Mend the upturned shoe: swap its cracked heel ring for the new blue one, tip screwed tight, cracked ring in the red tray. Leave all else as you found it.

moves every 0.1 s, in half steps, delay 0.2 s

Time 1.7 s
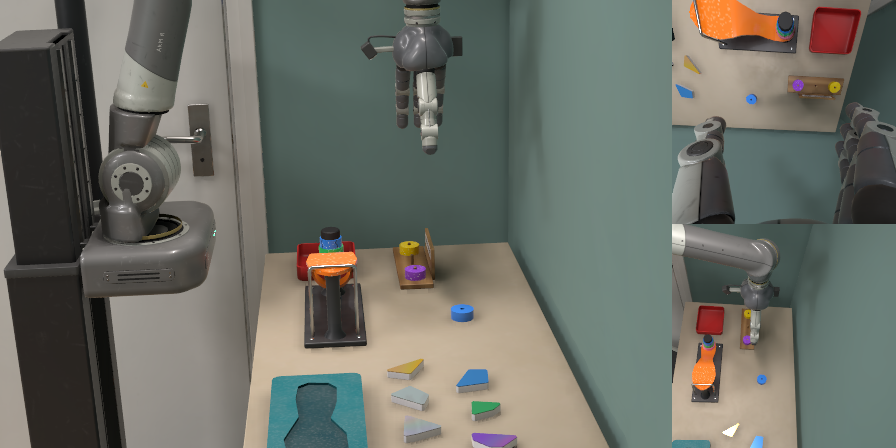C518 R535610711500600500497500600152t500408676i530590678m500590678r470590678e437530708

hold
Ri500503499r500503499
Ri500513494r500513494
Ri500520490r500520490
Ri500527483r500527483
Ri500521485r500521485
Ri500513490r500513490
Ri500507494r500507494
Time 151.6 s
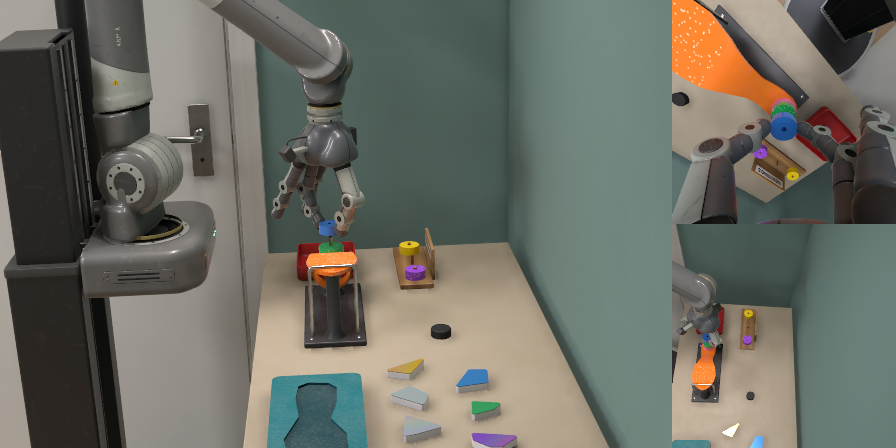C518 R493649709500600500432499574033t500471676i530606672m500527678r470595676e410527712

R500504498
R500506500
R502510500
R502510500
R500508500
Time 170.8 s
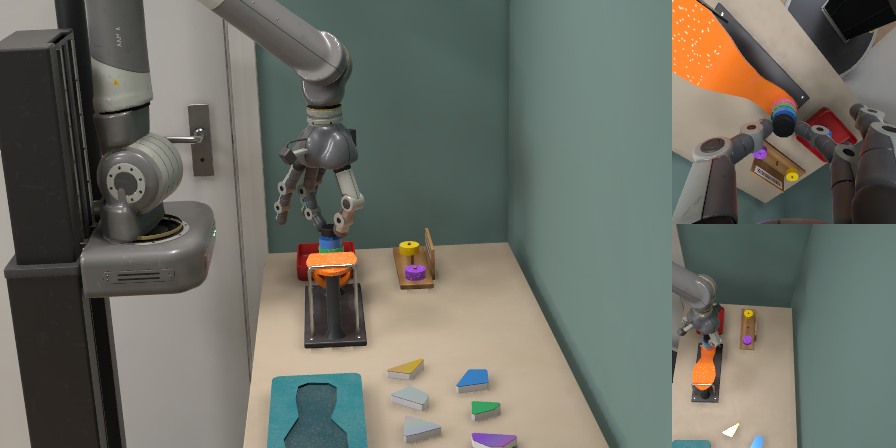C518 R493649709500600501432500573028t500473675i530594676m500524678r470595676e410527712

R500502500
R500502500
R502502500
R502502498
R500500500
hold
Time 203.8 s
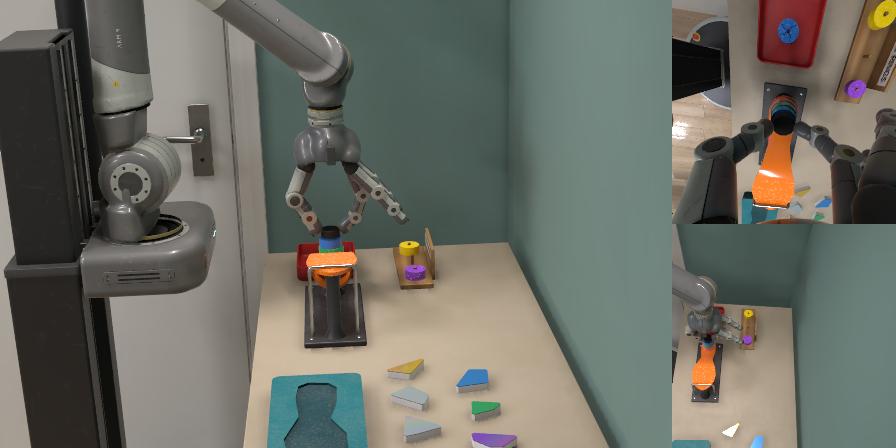C518 R494649708500600501599500511026t500474676i530617663m500524677r470617663e411527710

Ri500492505r500492505
Ri500493504r500495503
Ri500497502
hold
hold
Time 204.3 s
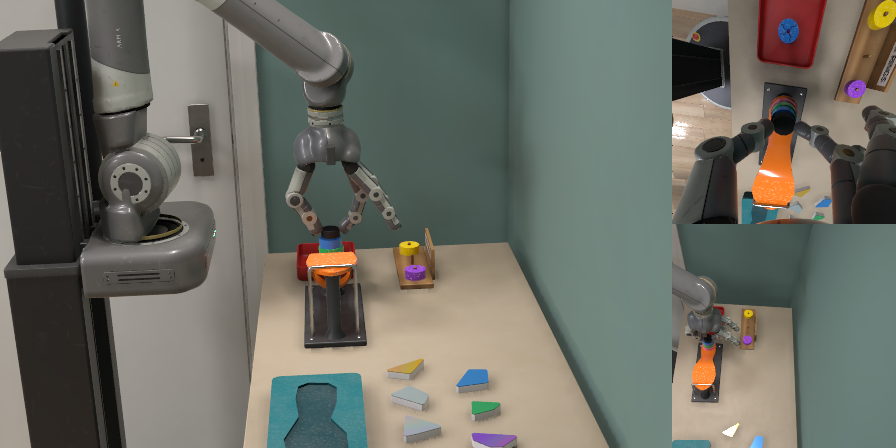C518 R494649708500600501599500511027t500474676i530607670m500524678r470607670e411527710

Ri500501499
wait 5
R500500502500502500500
R500500502498510500500
R500500500498518500500
R500500500500520500500
R500500500502522500500
R500500500500522500500
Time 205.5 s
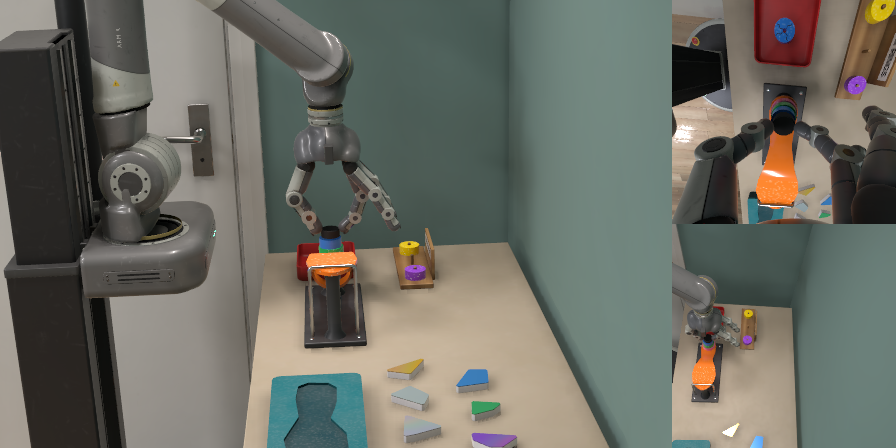C518 R494649708500600500600500502027t500474676i530607669m500524678r470607670e411527710

R500500500500522500500
R500500500500520500500
R500500500500520500500
R500500502500522500500
R500500502500522500500
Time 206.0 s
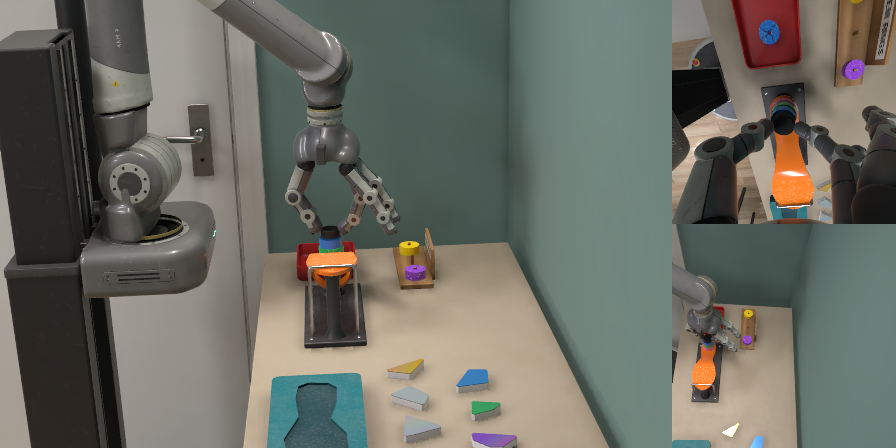C518 R494649708500600501598500482026t500474676i530607669m500524678r470607670e410527710

R500500500500520500500
R500500500500520500500
R500500500500522500500
R500502500500522500500
R500502500500520500500
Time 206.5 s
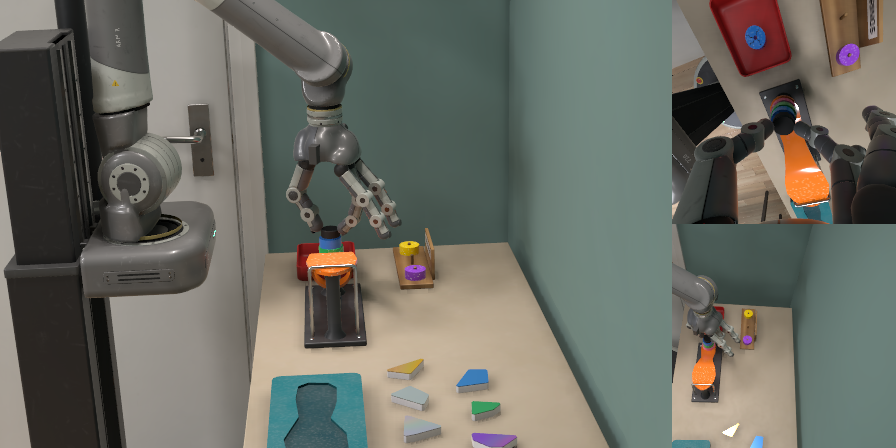C518 R494649708500600501593500462026t500474676i530607669m500524678r470607670e410527711

R500500500500520500500
R500500500500522500500
R500500500500522500500
R500500500500520500500
R500500500500520500500
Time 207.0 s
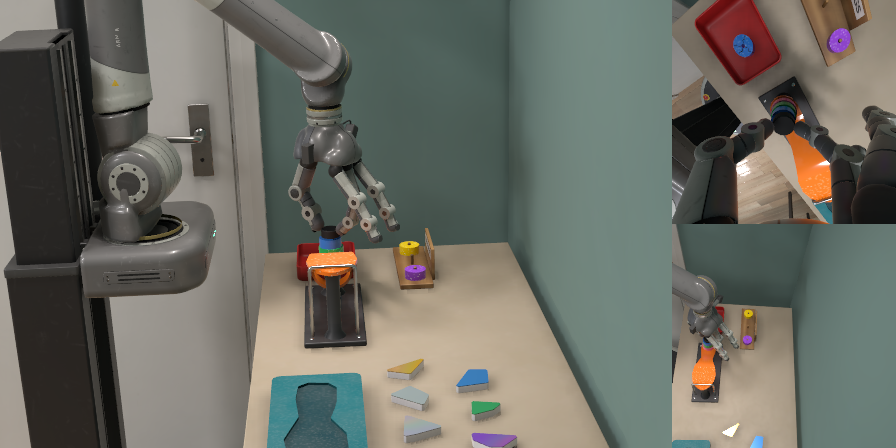C518 R494649708500600501583500444026t500474676i530607669m500524678r470607670e410527711

R500500500500522500500
R500500502500522500500
R500500502500520500500
R500500500500518500500
R500502500500512500500
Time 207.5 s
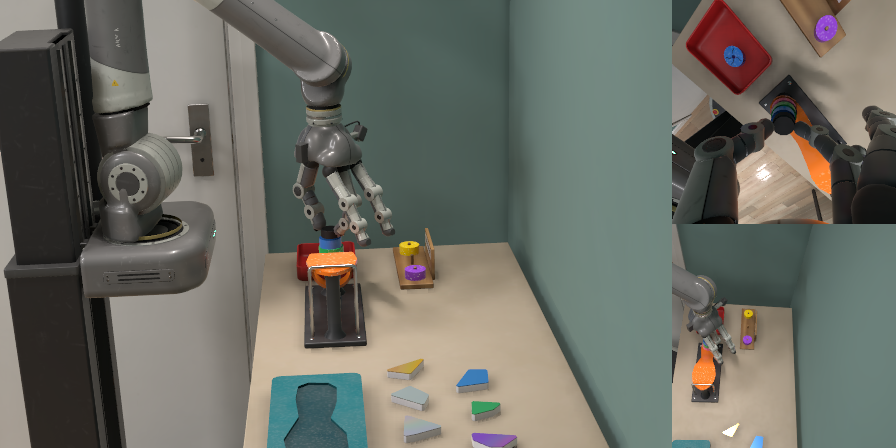C518 R494649708500600501571500430026t500474676i530607669m500524678r470607670e410527711

hold
R500500500
hold
R500502500500506500500
R500502500500534500500
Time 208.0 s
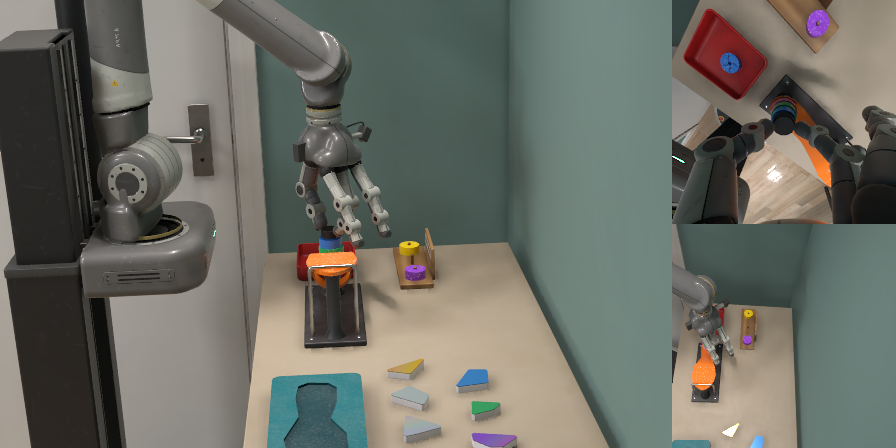C518 R494649708500600501565500424026t500474676i530607669m500524678r470607670e410527711

R500500500500562500500
R500500500500574500500
R500500502498574500500
R500500502498574500500
R500500500500574500500
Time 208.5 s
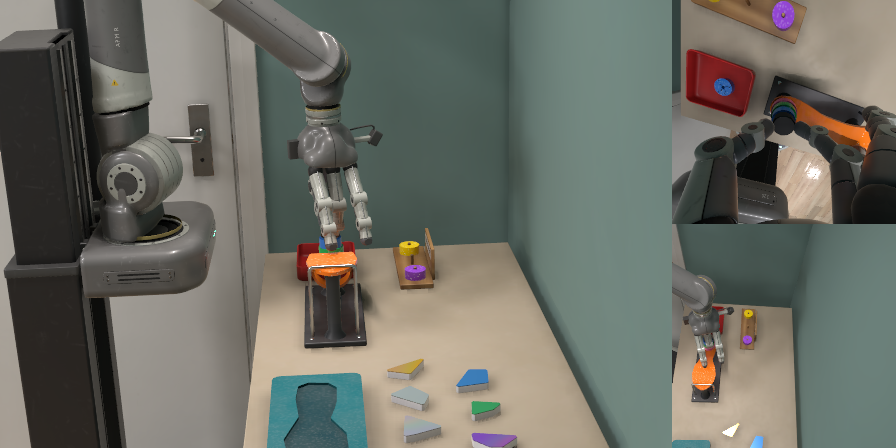C518 R494649708500600500517500401026t500474676i530607669m500524678r470607670e409527712

R500500500500574500500t500505499i500501500m500493498
R500500502500574500500
R500500502500574500500
R500502500500574500500m500492498
R500500500500574500500
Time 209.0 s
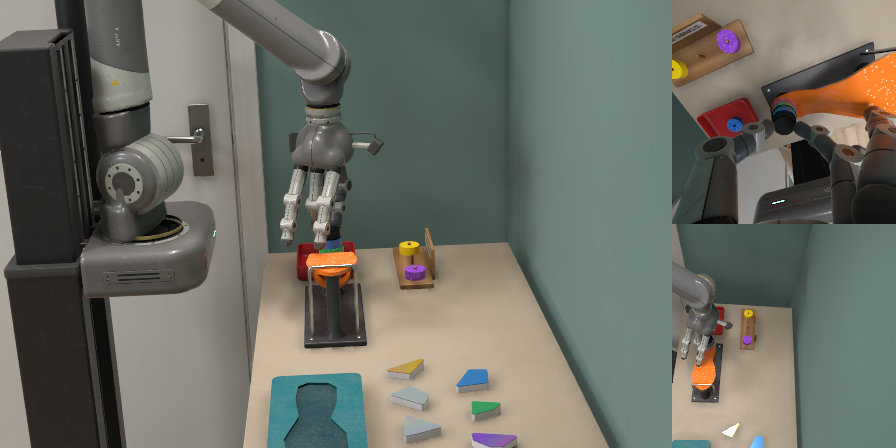C518 R493649708500600500448500414025t500475676i530608669m500523678r470607670e409527713

R500500500498572500500
R502502500498572500500
R502500502500574500500
R502500500500568500500
R500500500500540500500
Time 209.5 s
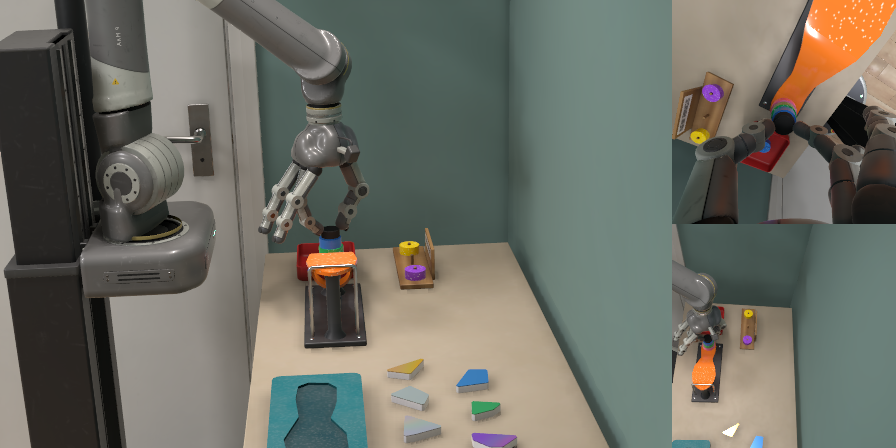C518 R493649709499600499405499469024t500476676i530608669m500523678r470607670e410527714

hold
hold
R500500500500500500500t500505499
Rt500502499m500497499
Rt500499500m500501500
Rt500498500m500502500
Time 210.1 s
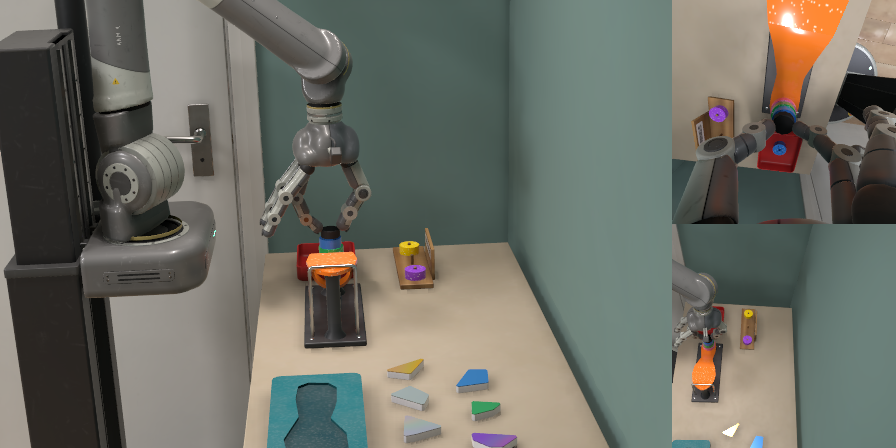C518 R493649709499600499401499486025t500475676i530608669m500523678r470607670e410527714

Rt500497500m500503500
Rt500496500m500504500
Rt500494500i500505496m500506500r500506496
Ri500511493r500511492
Ri500512491r500513491
Ri500509493r500510492
Ri500505496r500506495
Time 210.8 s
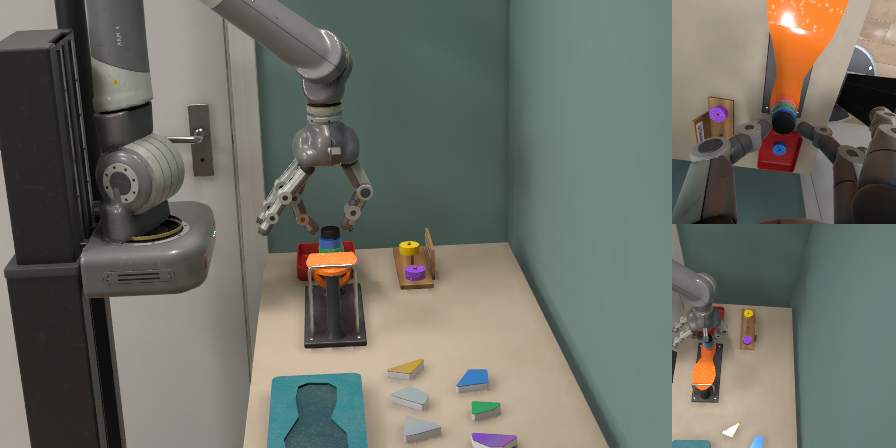C518 R493649709499600499401499486037t500469676i530619662m500529678r470618663e410527714

Ri500503497r500502498
Ri500505496r500505496
hold
hold
R500500500500494500500
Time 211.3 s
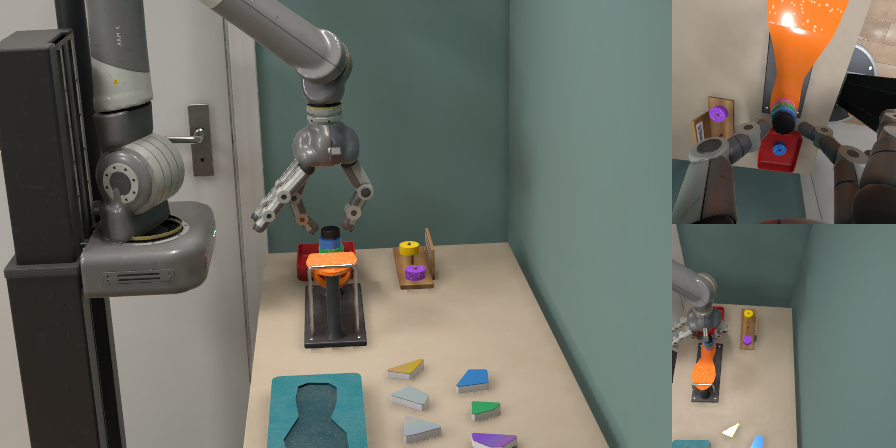C518 R493649709499600499401499486038t500469676i530623659m500530678r470623659e410527714

R500500500500472500500
R500500500500450500500
R500500498500440500500
R500500498500440500500
R500500500500440500500
